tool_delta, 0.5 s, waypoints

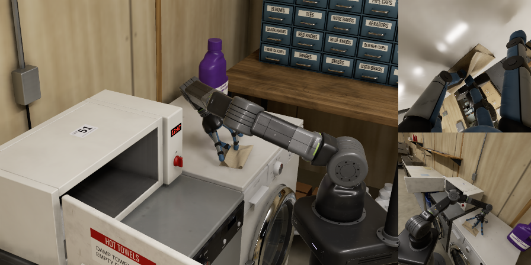R 139 972 1848, 59 77 -24, 72 -63 -28, 0, tips 0 -6 147, 103 0 138, 0 9 149, -105 0 137. Camera 1845, 1 44 90, 100 -2 0

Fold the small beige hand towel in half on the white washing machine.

R500489471525500500527t500484499i509500492m500512497r493500494
